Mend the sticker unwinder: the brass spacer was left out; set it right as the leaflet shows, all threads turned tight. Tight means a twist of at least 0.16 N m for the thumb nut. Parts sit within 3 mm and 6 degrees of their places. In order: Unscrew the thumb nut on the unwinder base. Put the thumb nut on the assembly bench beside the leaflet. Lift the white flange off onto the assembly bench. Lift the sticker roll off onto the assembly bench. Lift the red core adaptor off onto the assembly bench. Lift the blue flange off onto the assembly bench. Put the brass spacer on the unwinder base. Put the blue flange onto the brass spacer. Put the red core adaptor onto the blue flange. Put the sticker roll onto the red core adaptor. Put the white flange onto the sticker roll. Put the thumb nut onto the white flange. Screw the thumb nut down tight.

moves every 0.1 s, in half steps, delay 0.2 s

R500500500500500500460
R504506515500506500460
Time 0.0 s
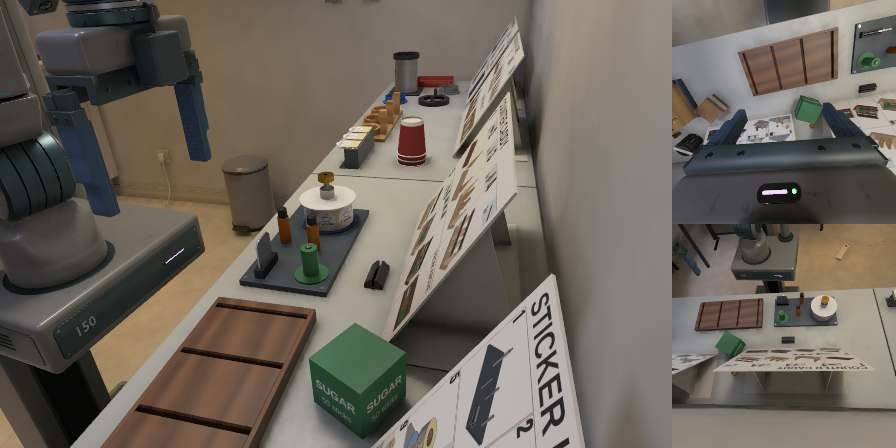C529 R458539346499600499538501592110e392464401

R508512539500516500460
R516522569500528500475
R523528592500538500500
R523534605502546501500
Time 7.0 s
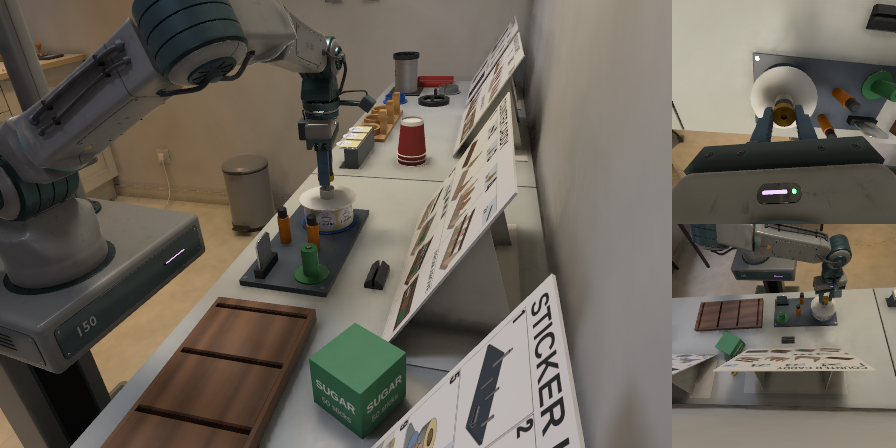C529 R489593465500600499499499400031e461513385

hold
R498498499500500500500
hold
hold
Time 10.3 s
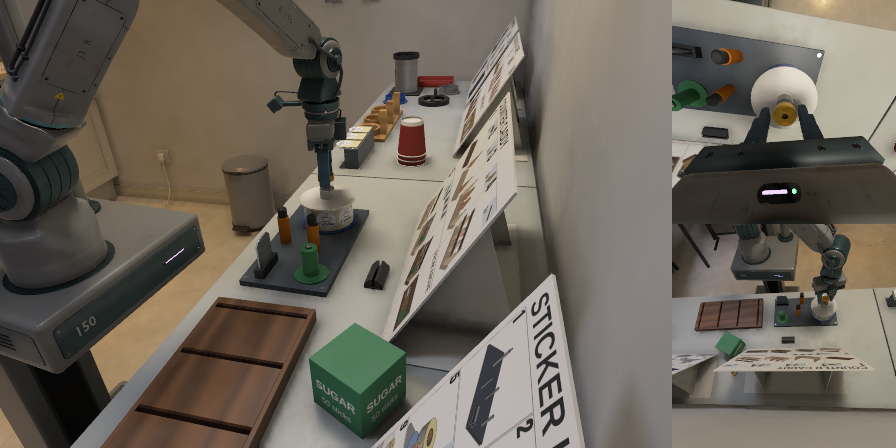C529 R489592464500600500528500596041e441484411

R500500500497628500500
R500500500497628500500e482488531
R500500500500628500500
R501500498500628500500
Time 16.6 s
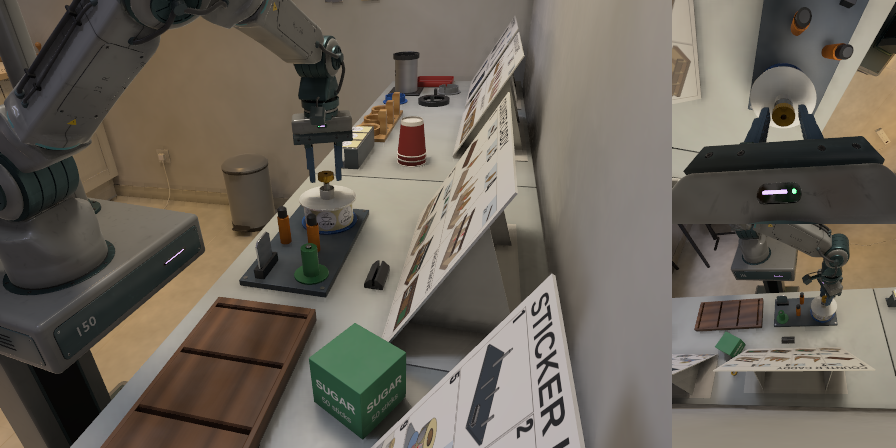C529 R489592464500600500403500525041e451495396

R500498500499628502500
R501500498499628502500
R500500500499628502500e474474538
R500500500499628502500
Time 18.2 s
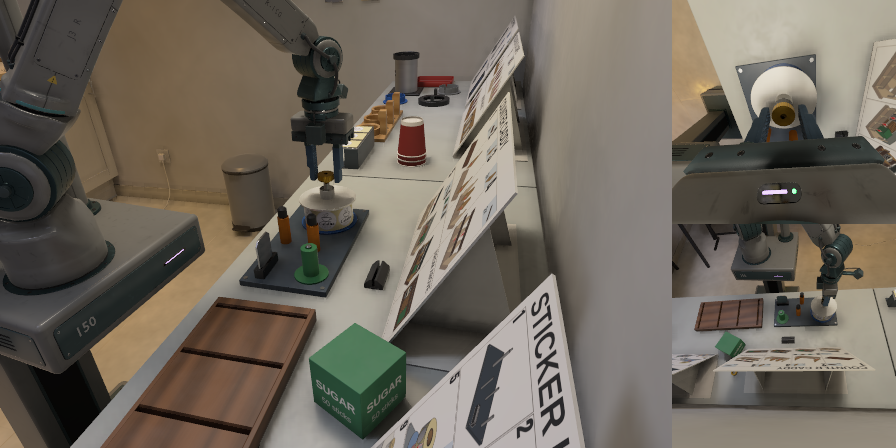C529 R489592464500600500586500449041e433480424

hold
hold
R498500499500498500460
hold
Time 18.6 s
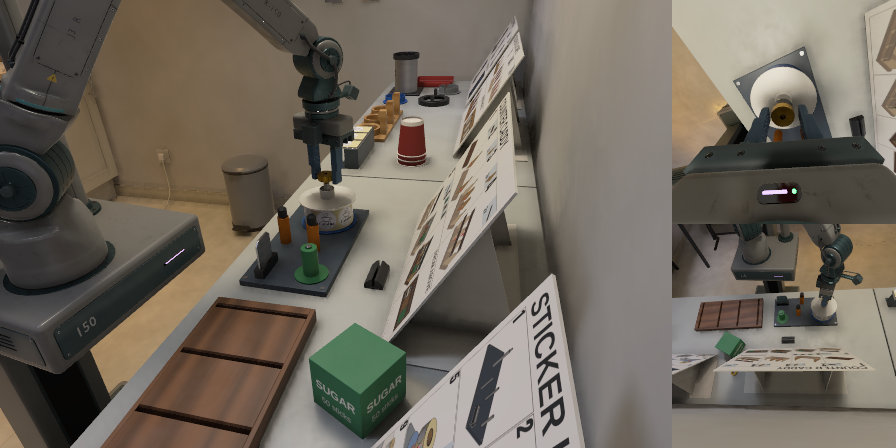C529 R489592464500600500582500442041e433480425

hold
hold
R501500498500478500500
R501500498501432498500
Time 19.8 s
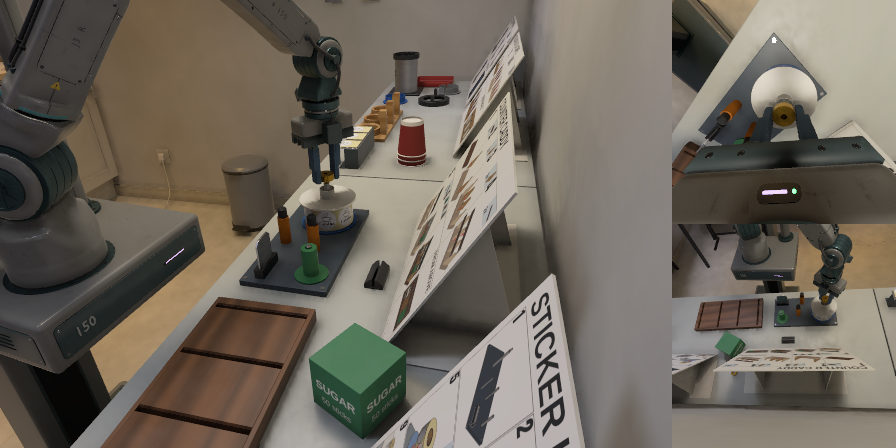C529 R489592465499600499562501579031e439483413

R500498500501370498500
R500498497503370500500e526524455
R500498497503370500500
R500498497503372500500
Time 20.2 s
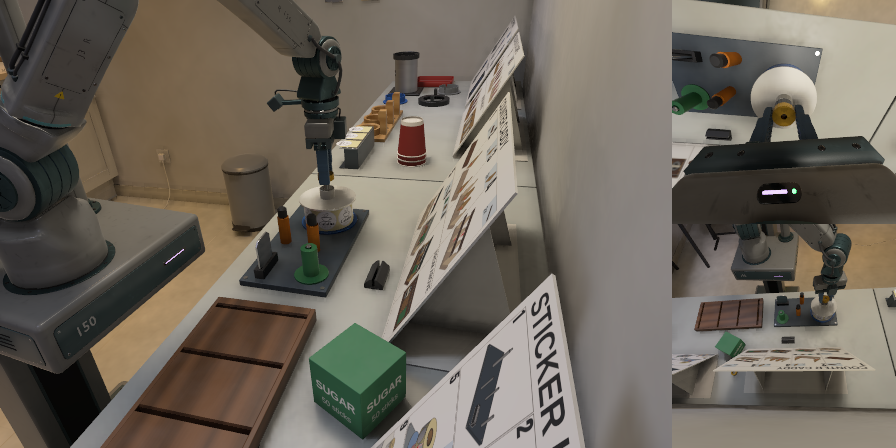C529 R489592465500600499489501599031e444487406

R498498499503372500500e530532457
R498498499503372500500
R498498499503370500500
R498498499503370500500e528540459
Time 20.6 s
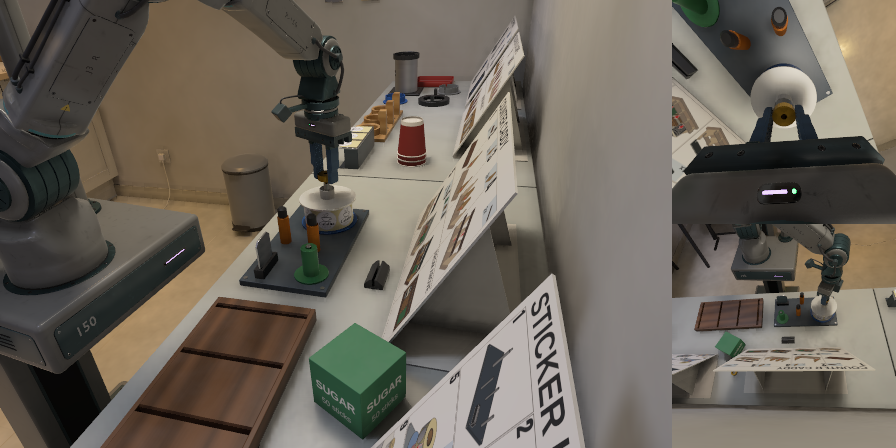C529 R489592465500600499416500554031e449493398

R498498499501372498500
R498498499501372498500
R500498497501372498500e528546466
R500498497503370500500
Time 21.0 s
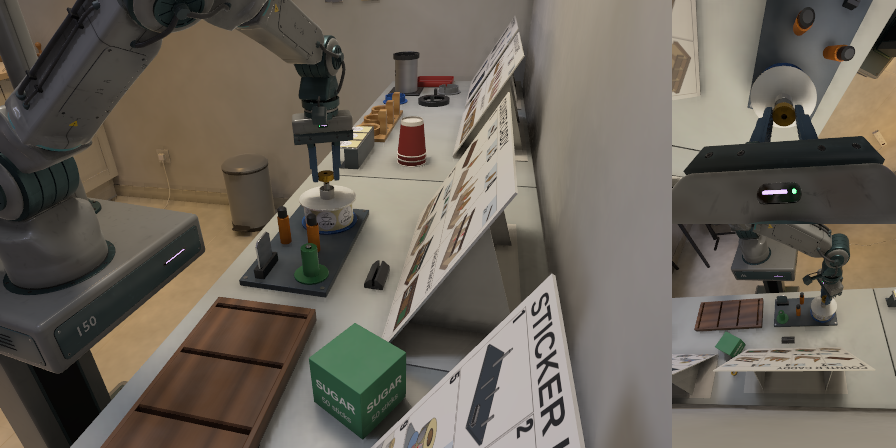C529 R489592465500600500409500458031e455501391

R500496497503370500500
R500498497501370498500e521544476
R500498497502394497500
R498498499501440498500
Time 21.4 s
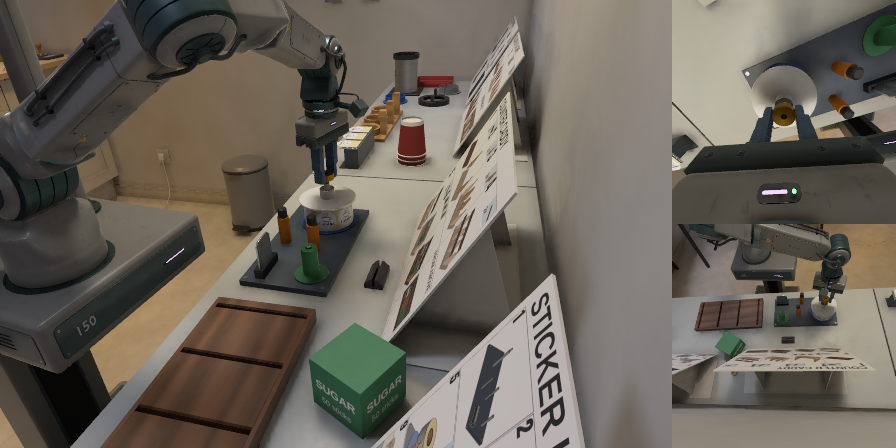C529 R489592465500600499476499403031e460510386

hold
hold
hold
R500500500500500500500
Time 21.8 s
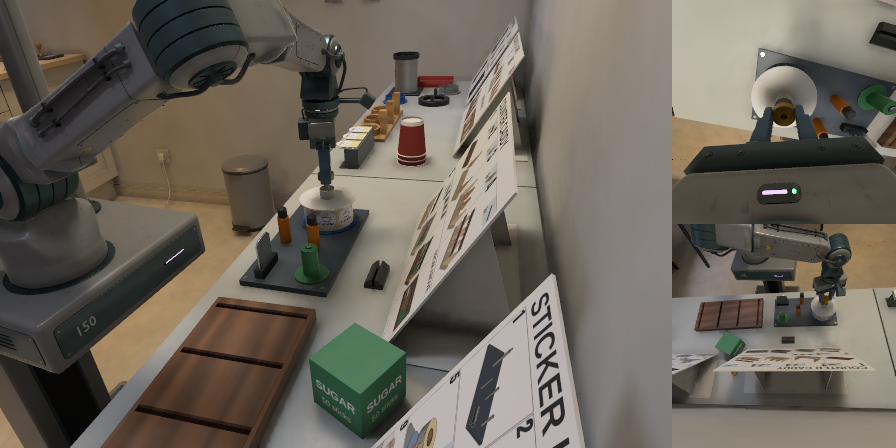C529 R489592465500600499502499400031e461513384

hold
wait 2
R498500499500500500510
hold
hold
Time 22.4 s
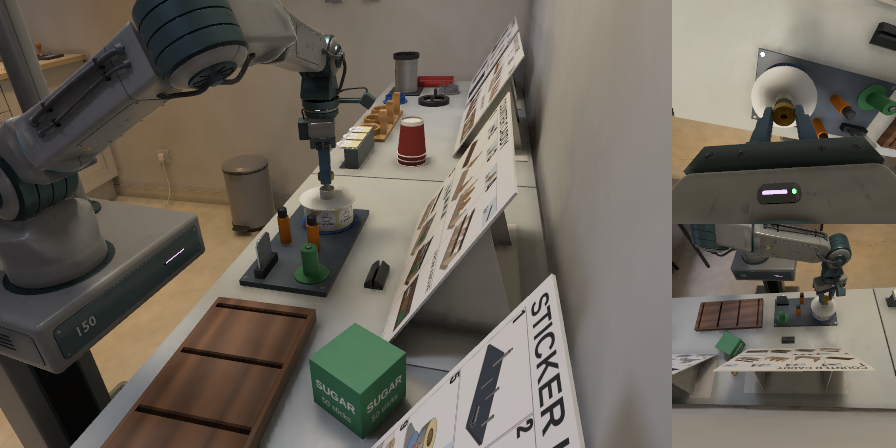C529 R489592465500600499502499400041e461513384

hold
R500498500500516500500
R500498500500560500500
R500498500500602500500e482464514
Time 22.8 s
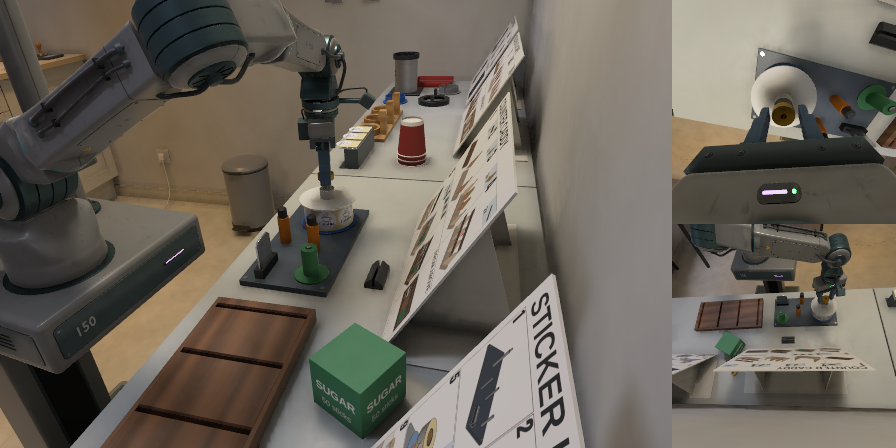C529 R489592464500600499499499400041e461512385

R498498499499624502500
R498498499499630502500
R500498500499630502500e475456526
R499500502499630502500
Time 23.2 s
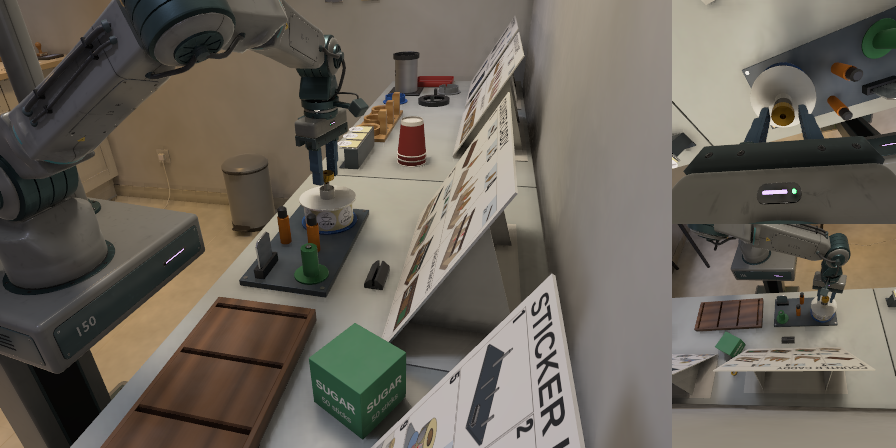C529 R489592464500600500430500429041e457504389

R503500500499628502500
R502498501499628502500e472460534
R500498500499628502500
R500500500499630502500
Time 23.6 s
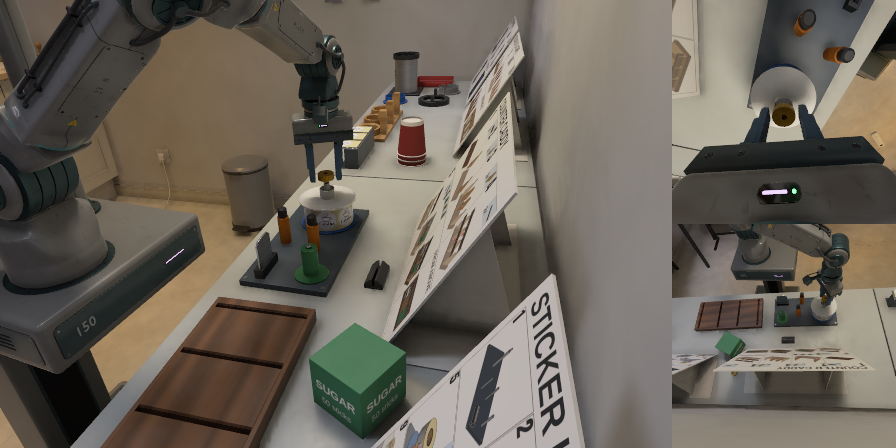C529 R489592465500600500400500510041e451496395

R500500500499630502500e472466537
R500500500499628502500
R500500497499628502500
R500500500499628502500e474474538
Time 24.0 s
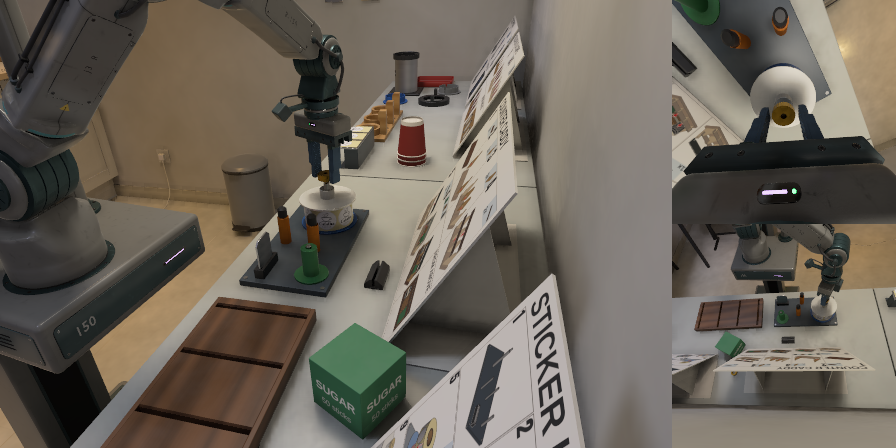C529 R489592464500600500455500589041e446489402

R499500502499628502500
R501500498499628502500
R500498500497630500500e475482536
R500500500499630502500
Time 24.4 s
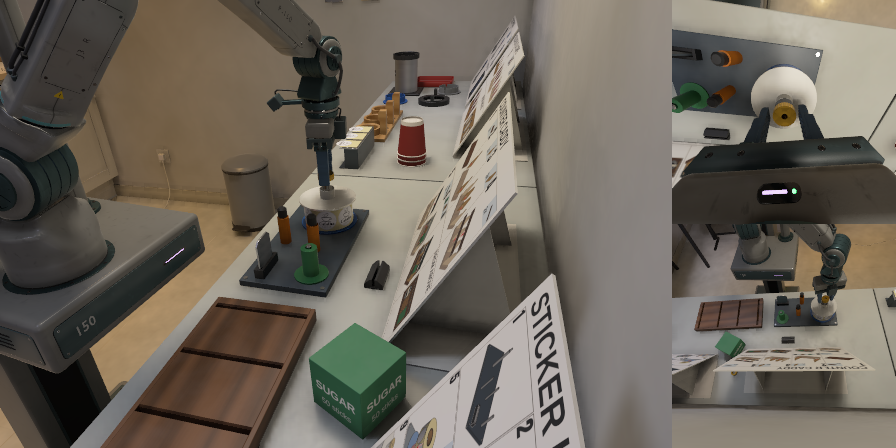C529 R489592464500600500530500595041e441484411

R500502500500628500500
R500500500500628500500
R498498499499628502500e479490532
R501500498499628502500
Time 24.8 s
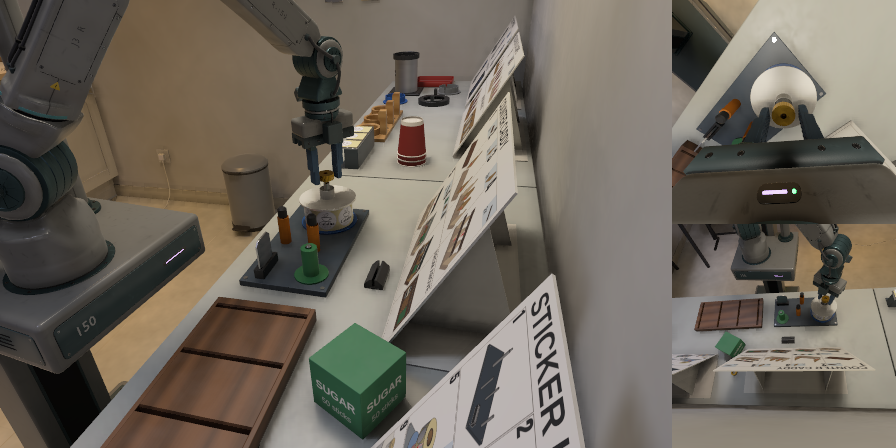C529 R489592464500600500593500536041e436481418

R501500498499628502500
R499500502498614499500
R500500500500570500500
R500500500500526500500
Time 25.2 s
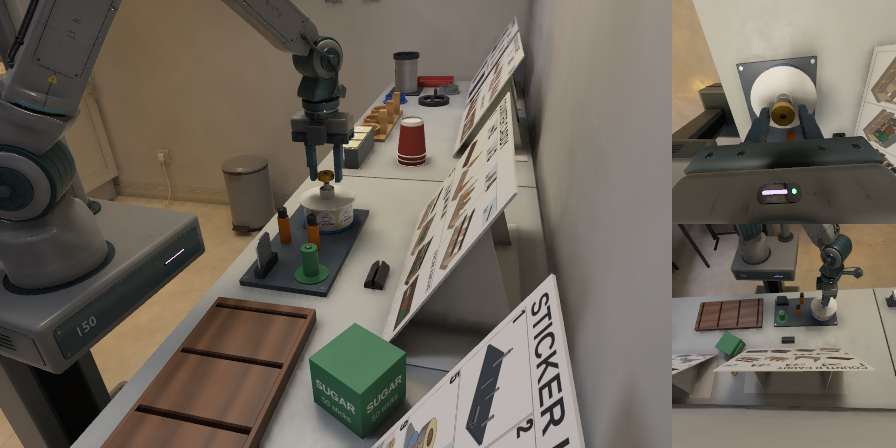C529 R489592464500600500584500446041e432480424

hold
hold
R500500500500500500460
hold
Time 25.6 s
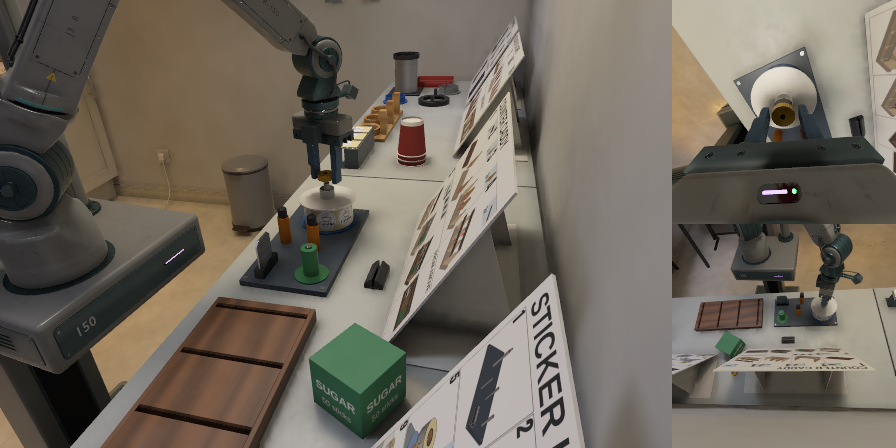C529 R489592465500600500582500443040e432480425

hold
R501500498
R501500498500484500500
R501500498500440500500e513504480
R501500498500398500500
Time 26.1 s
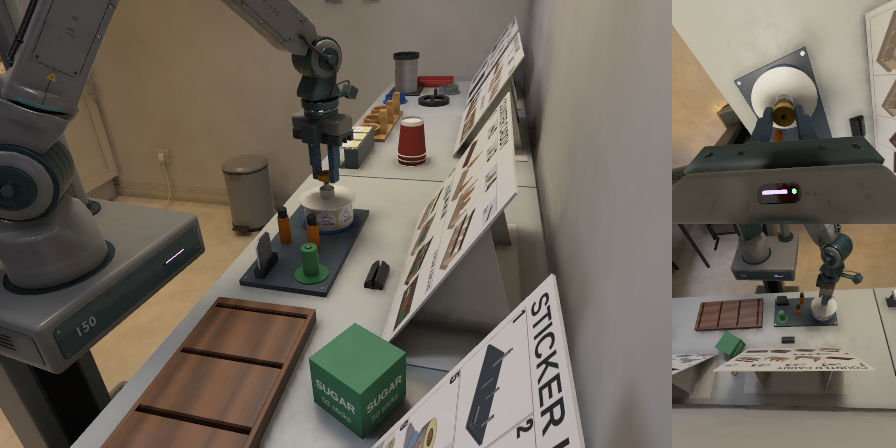C529 R489592465500600500582500443031e432480425

R501498498501376498500
R501498498501372498500
R501498498501370498500e520510463
R501498498501370498500
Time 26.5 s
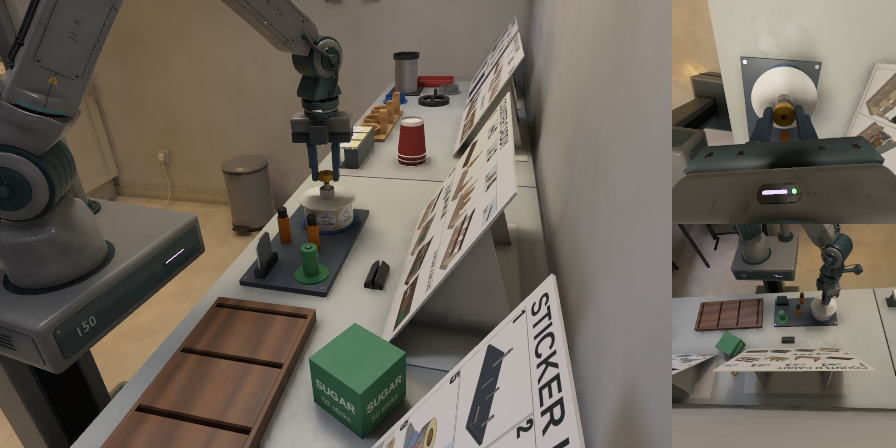C529 R489592465500600500600500508031e436481419

R501498498501370498500
R500498500501370498500
R500498500502370497500e524516458
R500498500504370498500
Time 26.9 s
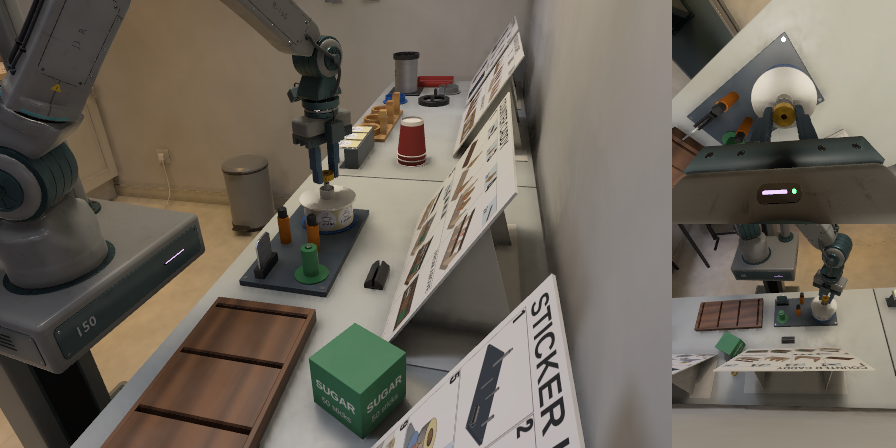C529 R489592465500600499556501583031e440484412

R501498498503372500500
R501498498503372500500
R500498500503372500500e526528455
R500498500503370500500
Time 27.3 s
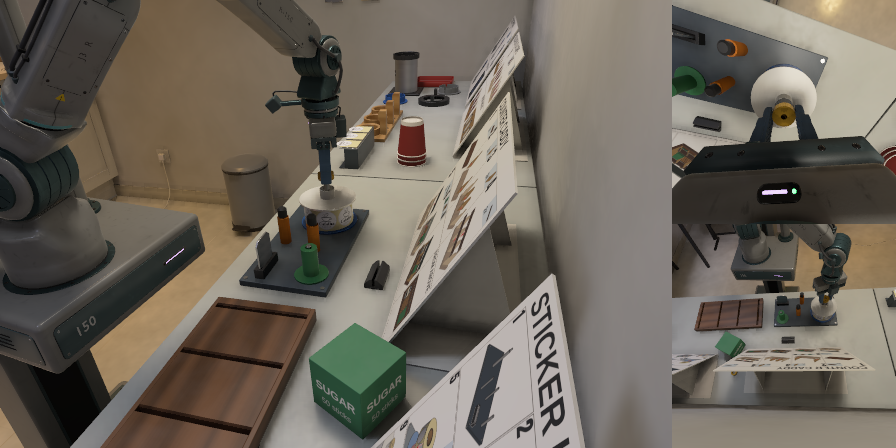C529 R489592465500600499471501596031e445488405

R498498499503370500500
R498498499503372500500e528536456
R498498499503372500500
R498498499503372500500
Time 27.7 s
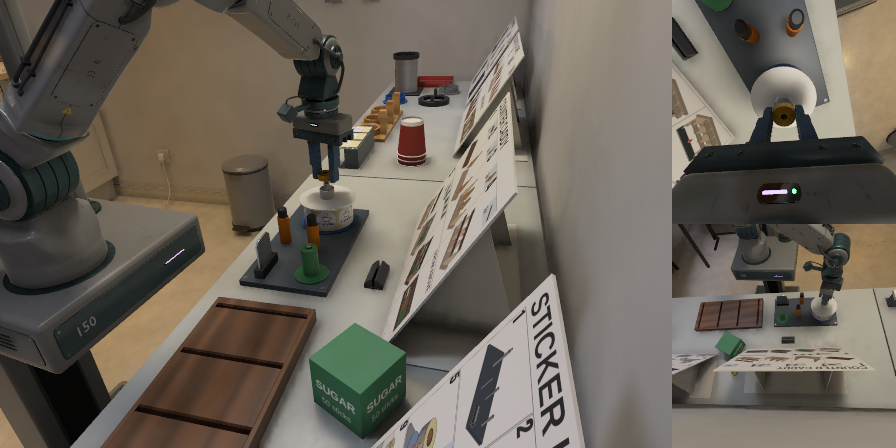C529 R489592465500600499407500538031e450494397

R498496499503370500500
R498496499503370500500e528546463
R498496499501370498500
R498496499501372498500
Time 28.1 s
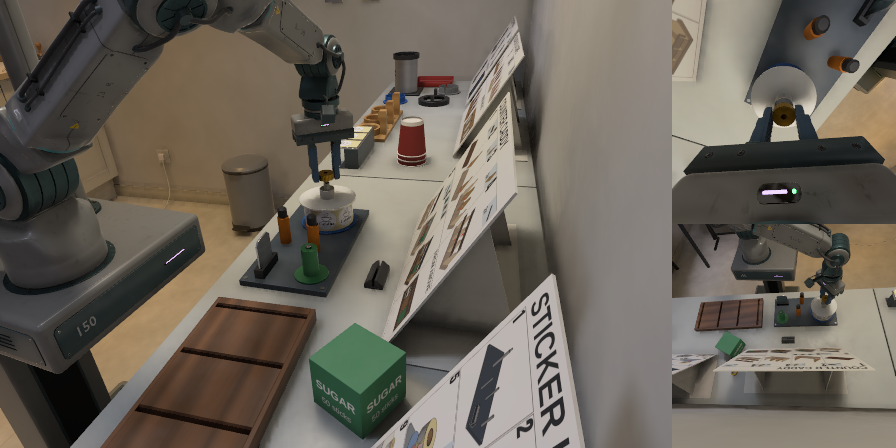C529 R489592465500600500418500442031e456503390

R498496499504372498500e523546472
R498496499503386500500
R498496499503430500500
hold
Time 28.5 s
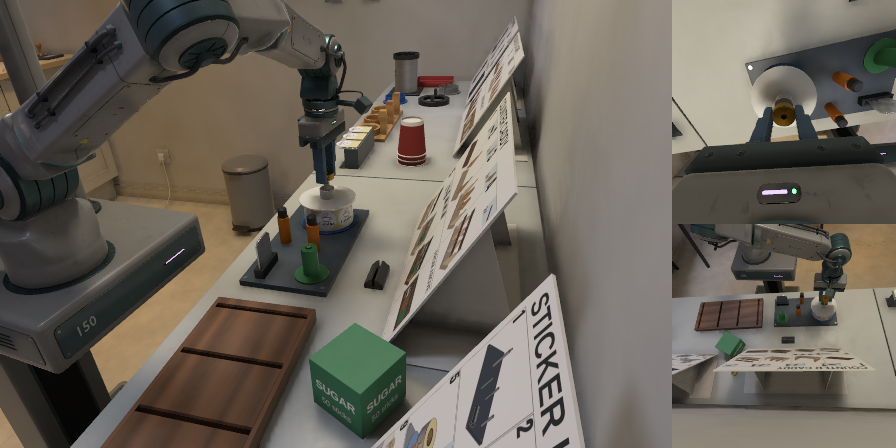C529 R489592465500600499482499402031e461512385

R498498499501496498500
hold
hold
R497498498502500501510
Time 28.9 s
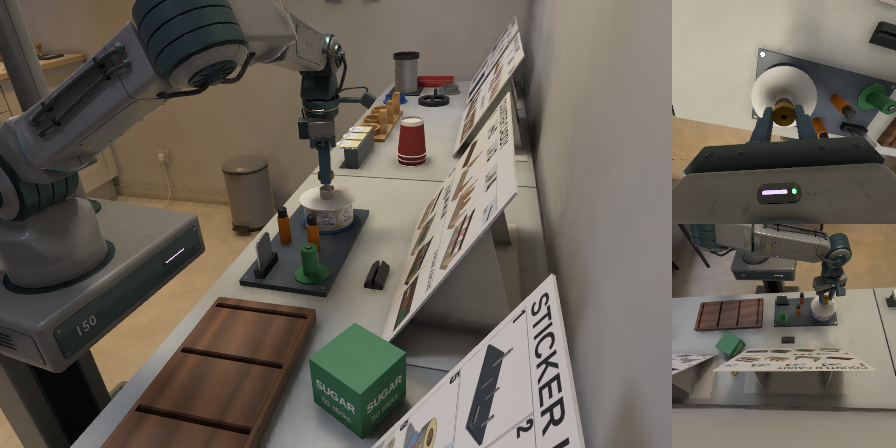C529 R489592465500600500502500400031e461513384

R497498498502500501509
R498498499
R500500500
R500500500500502500500
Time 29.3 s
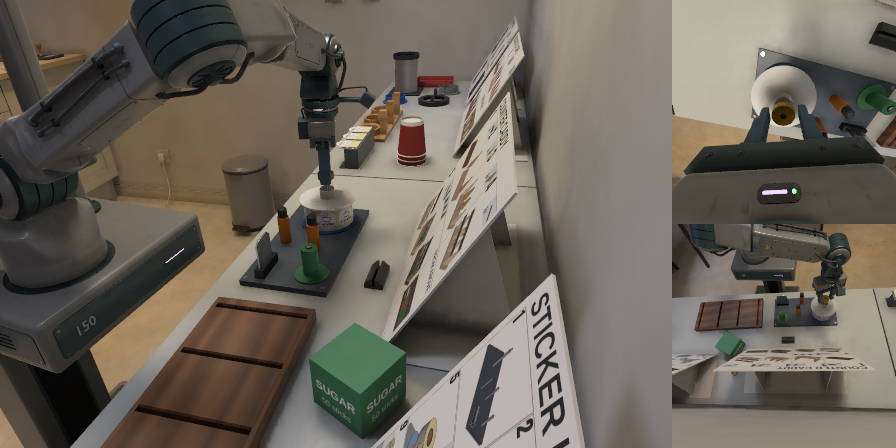C529 R489591464500600500503500400040e461513384

R500500500500536500500
R500500500499582502500e488474513
R499500502499614502500
R500500500499622502500e479460522
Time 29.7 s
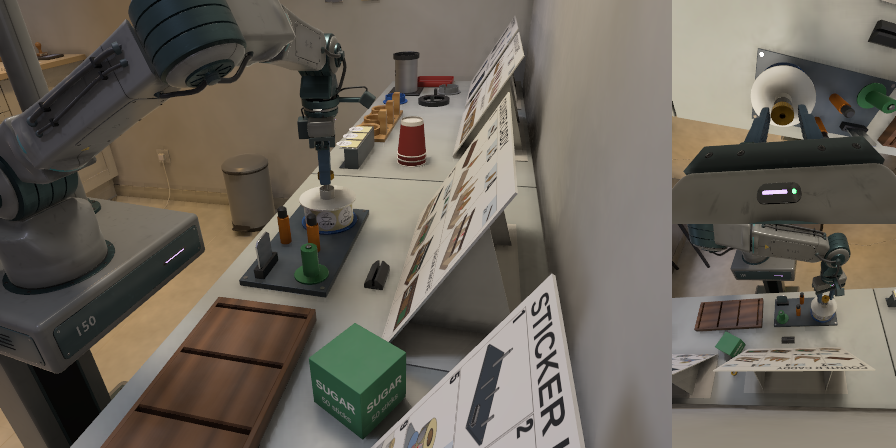C529 R489592464500600500487500401040e460510385

R500498500497624500500
R500500500499624502500e477458528
R499498502499624502500
R498500499499624502500e476462529
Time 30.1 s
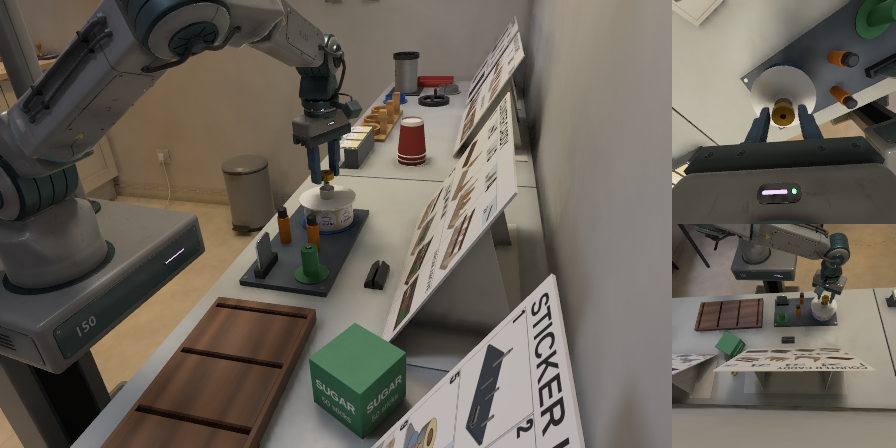C529 R489592464500600500418500443040e455501390

R500498500499624502500
R500500500499624502500
R502500501499624502500e472466537
R500500500499624502500
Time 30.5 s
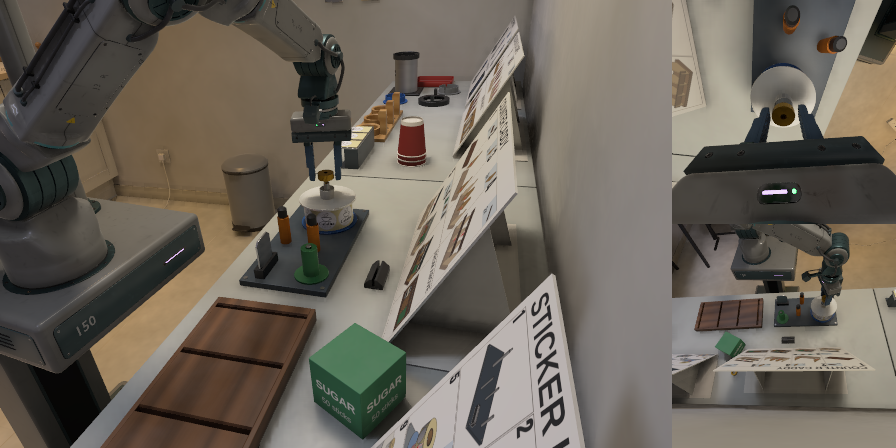C529 R489592464500600500403500525040e450493397

R501500498499624502500
R500498500499624502500e474472535
R499500502499624502500
R500500500499624502500
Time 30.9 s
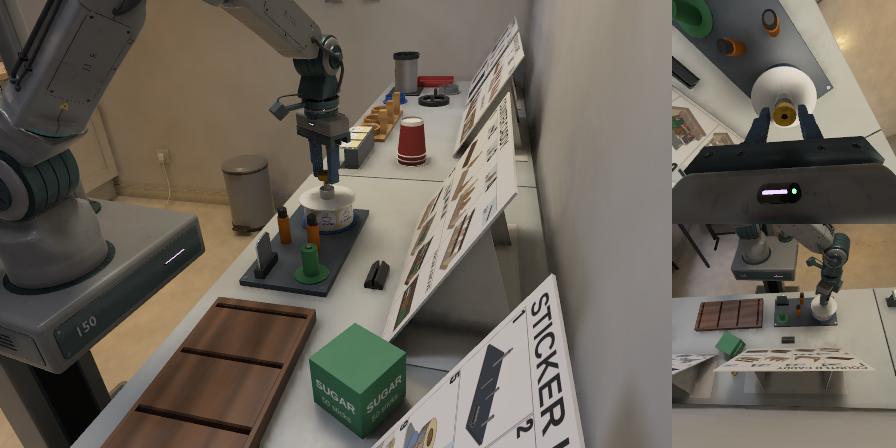C529 R489592464500600500456500590040e444487405

R500500500500624500500e476480535
R500498500500624500500
R500500497499624502500
R500500500499624502500
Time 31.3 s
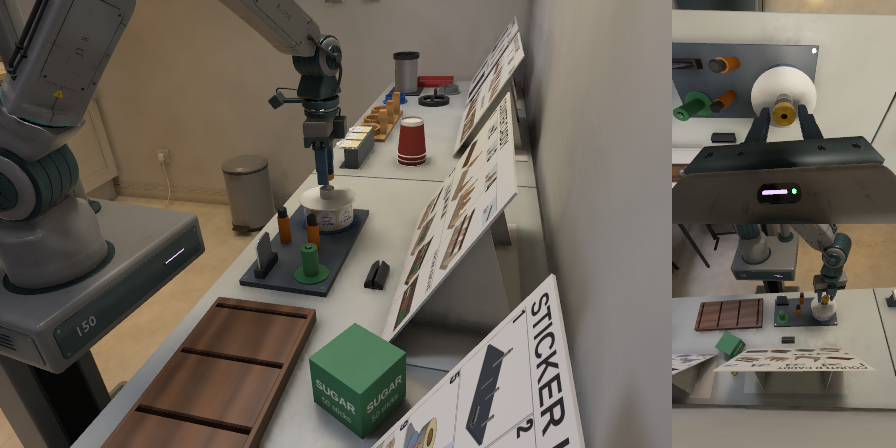C529 R489592465500600500539500592040e440483412

R500500500499590502500
R500500500500544500500
hold
hold
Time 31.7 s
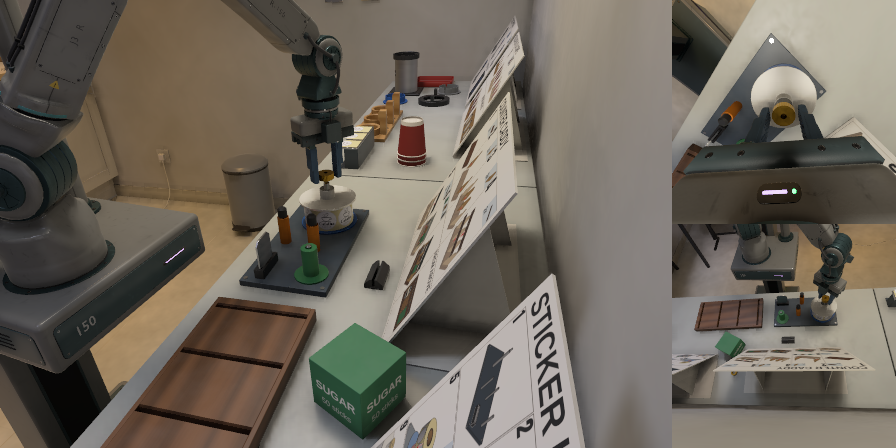C529 R489591464500600500590500544040e437481417

R500500500500500500460
hold
hold
hold
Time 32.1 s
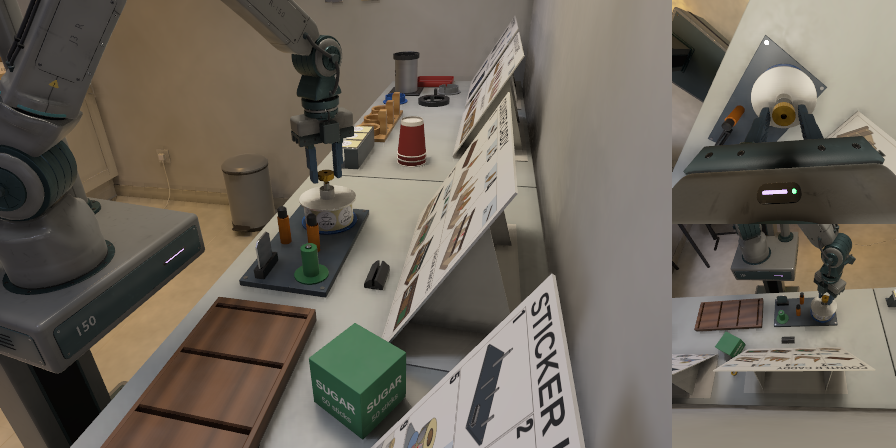C529 R489592464500600500591500542031e436481417

R500500500500498500500
R500498500500464500500e509506484
R500498500500418500500
R500498500501386498500
R500498500501378498500
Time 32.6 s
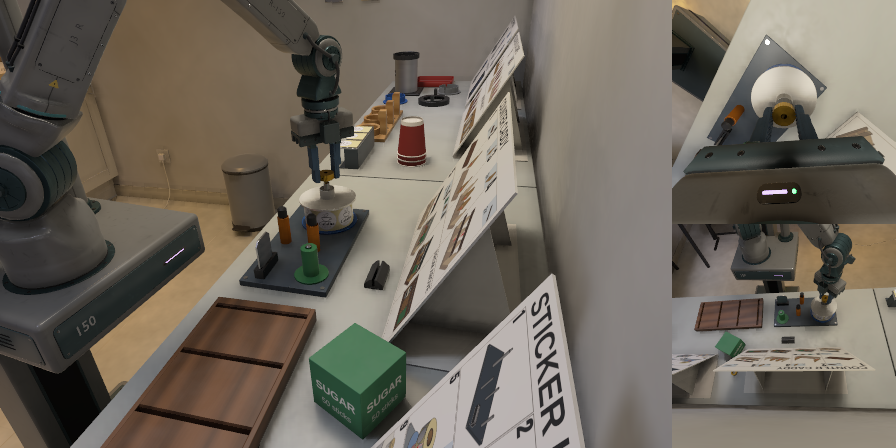C529 R489592464500600500583500555031e438482415

R500496500501376498500e523516460
R498496499501376498500
R498496499503376500500
R498496499503376500500
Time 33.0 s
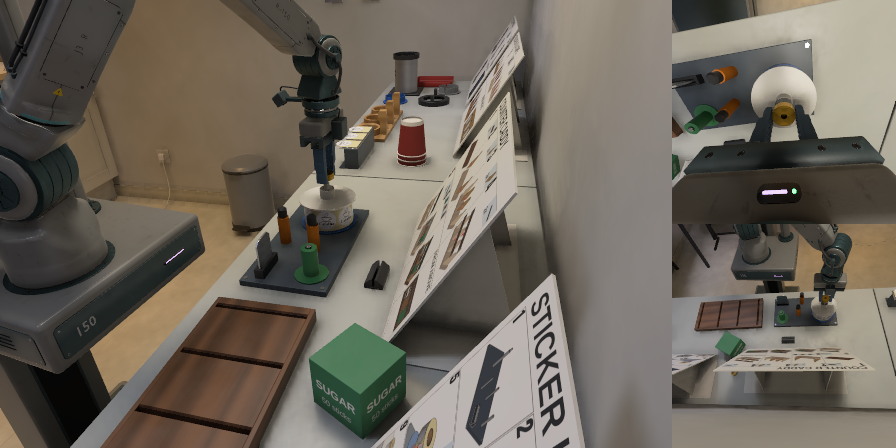C529 R489592465500600499514501599031e442486408

R498494499503376500500e525526456
R498494499503376500500
R498494499503376500500
R498494499503376500500e527534458
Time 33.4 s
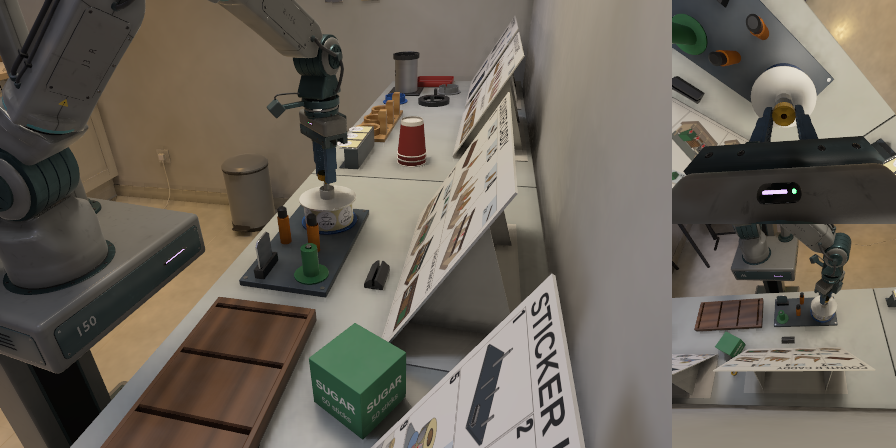C529 R489592465500600499427501568031e447491400

R498492499503376500500
R498492499503376500500
R500492497501376498500e525540464
R500492497501376498500e526542465
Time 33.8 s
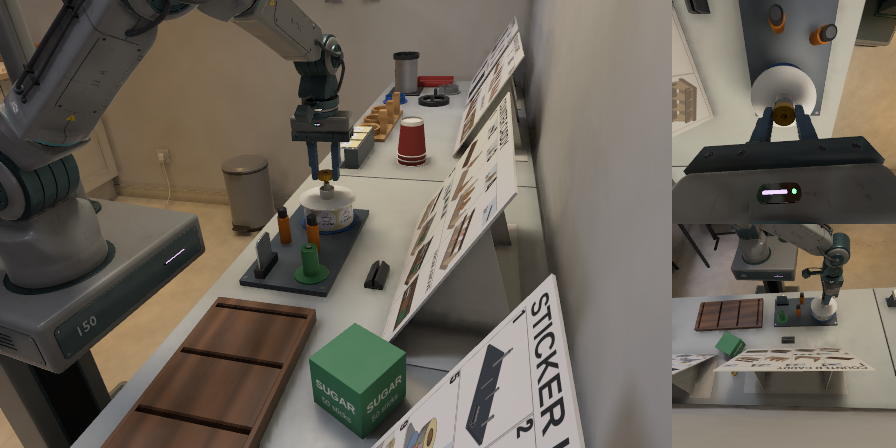C529 R489592465500600500400500500031e453498393

R500492497501374498500e524542468
R500492497503374500500e522540471
R500490497503376500500e520542473
R500490497501378498500e520540477
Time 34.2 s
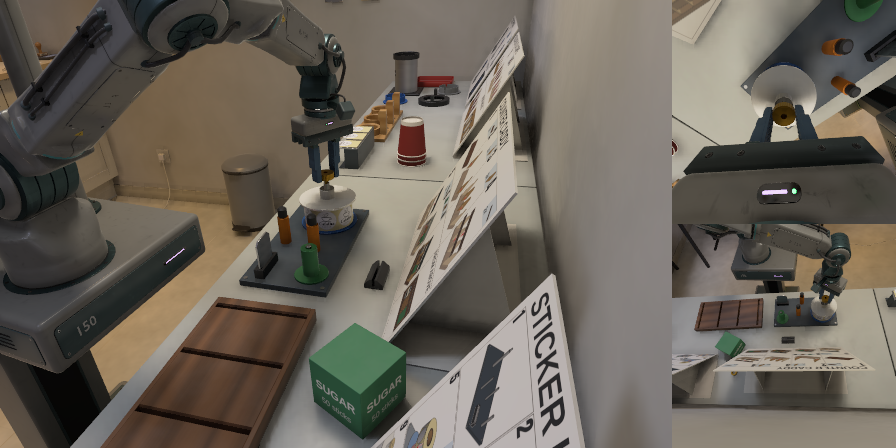C529 R489592465500600499435500424031e458507387

R500490497502410497500
R498500499501456498500
hold
hold
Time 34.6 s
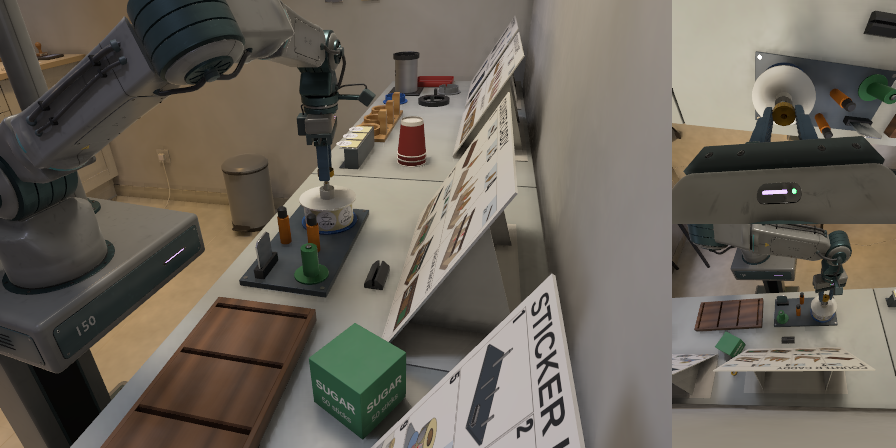C529 R489590464501600500500500400031e461512383

R498502499499500502500
hold
hold
R504478501
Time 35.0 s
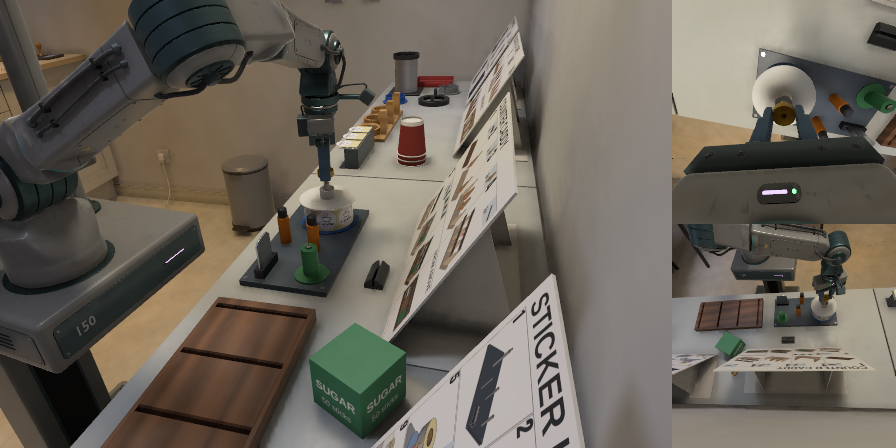C529 R489590464500600500502500400031e461513384

R512458504500504500500
R533456512500528500500
R551474518500554500500e505492534
R566492525499570502500e512502547
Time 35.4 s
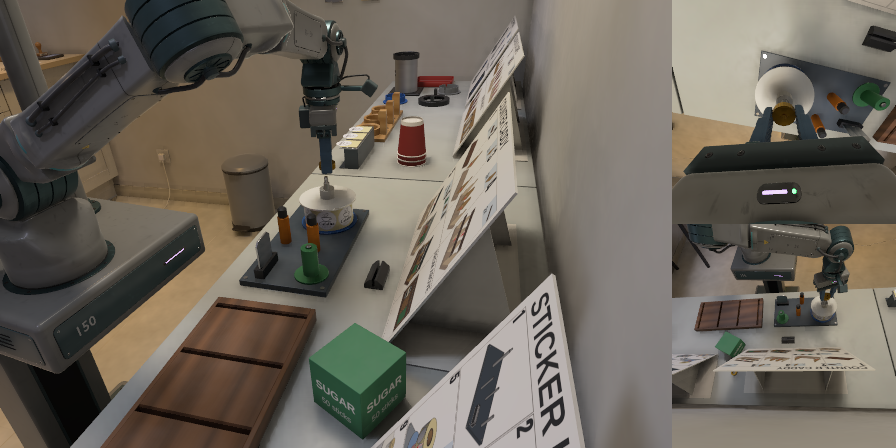C529 R492584465500600500496500400031e460510385

R572500527500574500500e516508552
R575502526498574499500e516512555
R575504526498574499500
R571508526500574500500
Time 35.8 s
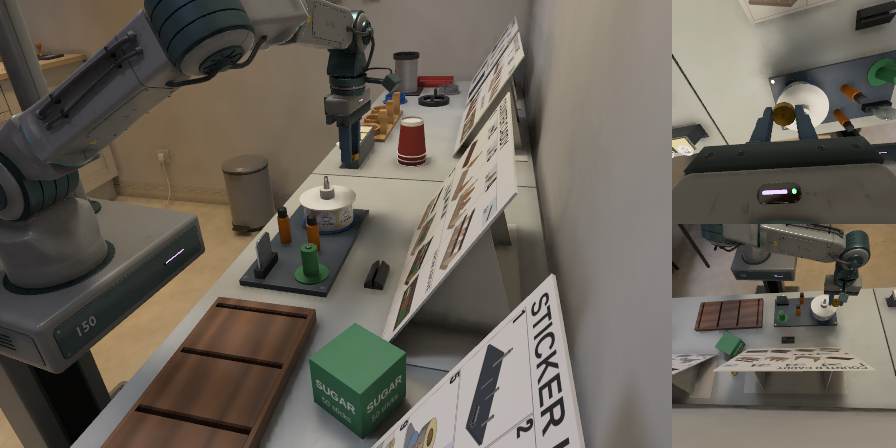C529 R508583471500600500443500418031e463512395

R566512525500574500500
R560520520500574500500
R553530520498570499500
R547554518498550499500e520544540
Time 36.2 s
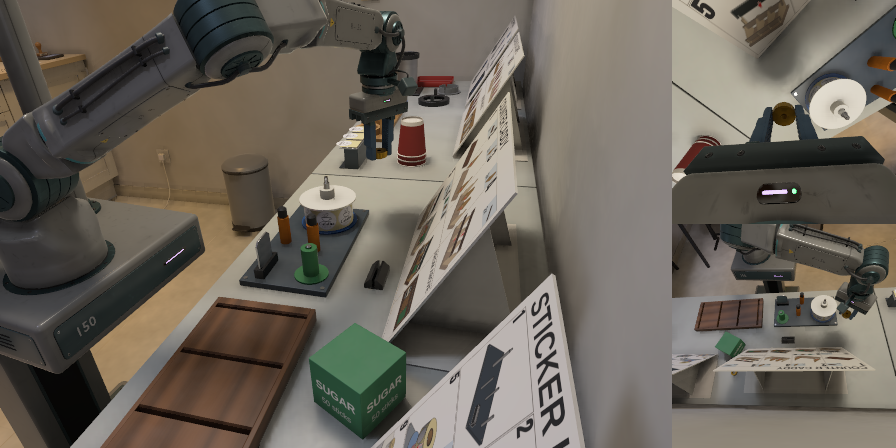C529 R519586475500600500413500451031e466515406

R544576515500526500500e525560534
R530598510500510500500e524564521
R515602504e520554510
R502592501e516546502
